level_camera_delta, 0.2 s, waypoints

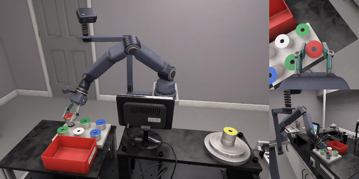R -334 544 802, -40 75 -52, -80 0 60, 49. Camera 565, 0 43 90, 100 1 0

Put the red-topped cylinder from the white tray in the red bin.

R500482500500500500488
